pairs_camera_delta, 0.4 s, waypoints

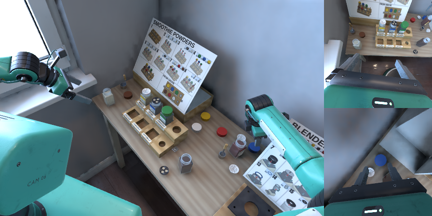R 401 126 890, 26 64 73, -1 75 -66, 58. L -304 -64 790, 51 28 81, 53 64 -55, 110. Base. Camera 1624, 2 -66 -75

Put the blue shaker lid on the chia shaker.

R: position x=+5 y=+23 z=+17 rotation rx=+0.1 ry=+0.0 rz=+0.0 grip=-1 | L: position x=-1 y=+0 z=+0 rotation rx=+0.1 ry=-0.2 rz=-0.5 | base forward=+0 left=+0 turn_left=+0.0
